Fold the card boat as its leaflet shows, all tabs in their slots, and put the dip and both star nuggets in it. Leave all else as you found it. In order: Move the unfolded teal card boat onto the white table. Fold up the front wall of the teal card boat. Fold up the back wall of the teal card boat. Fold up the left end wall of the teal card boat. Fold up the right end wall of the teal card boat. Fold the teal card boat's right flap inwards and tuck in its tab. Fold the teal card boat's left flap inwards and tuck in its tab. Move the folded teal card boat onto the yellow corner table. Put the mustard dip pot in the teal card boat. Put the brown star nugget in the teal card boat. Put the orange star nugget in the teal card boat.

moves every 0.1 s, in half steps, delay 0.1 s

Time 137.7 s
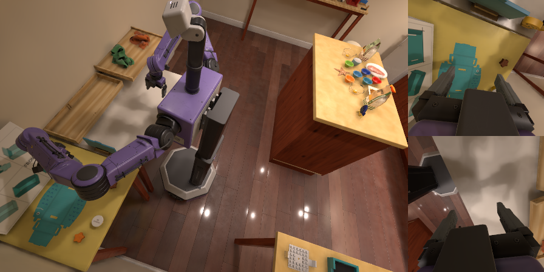C560 R452719445490599505411489543094e501634508 L368728328516599495596483479094e430655288

L471516485508506521500
L476512485507504517500
L482508487505502512500
hold
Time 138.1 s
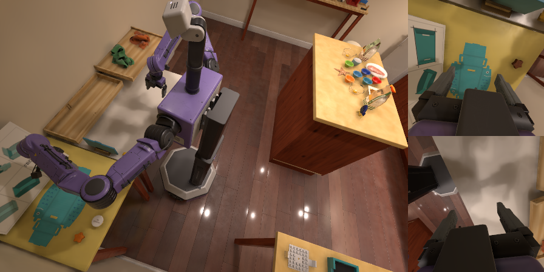C560 R453719445490599505411489543094e501634508 L363731325505600500597496475094e433666283

L495502496
hold
hold
L502514507
L502530515
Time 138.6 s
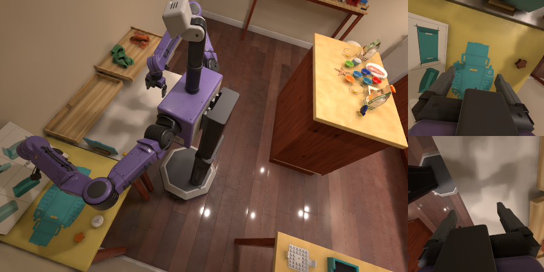C560 R453719445490599505411489543094e501634508 L362732325502600500597498475094e434669282

L505560528
L505586539
L507608546e458476535
L509620545e453484541
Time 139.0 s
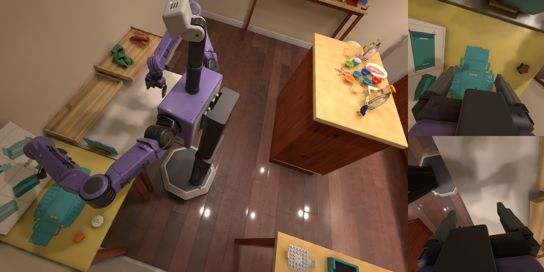C560 R453719445490599505411489543094e501634508 L363740328503600500597497475094e432666285

L508622536e450496544
L506616524
L505592512
L503566505
